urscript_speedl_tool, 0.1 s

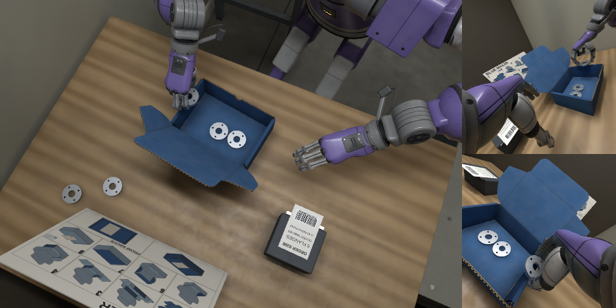R -122 887 437, 0 100 -1, -31 -1 -95, 48, tips 15 15 124, 23 78 126, 6 77 125, -10 42 60. L 197 827 261, -30 95 8, 90 25 36, 89, tips 15 5 124, 21 -99 125, 4 -99 125, -13 -99 122. Base. Camera 1792, -1 96 29, 100 1 0

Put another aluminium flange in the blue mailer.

speedl(in_tool([0.082, 0.053, 0.025, 0.00, 0.00, 0.00]), a=5) # right
rq_move(169) # right
set_thumb([0.000, 0.000, 0.000]) # right
set_index([0.000, 0.000, 0.000]) # right
set_middle([0.000, 0.000, 0.000]) # right
set_ring([0.000, 0.000, 0.000]) # right
speedl(in_tool([0.000, 0.000, 0.000, 0.00, 0.00, 0.00]), a=5) # left
rq_move(18) # left
set_thumb([0.000, 0.000, 0.000]) # left
set_index([0.000, 0.000, 0.000]) # left
set_middle([0.000, 0.000, 0.000]) # left
set_ring([0.000, 0.000, 0.000]) # left
set_base([0.000, 0.000, 0.00])
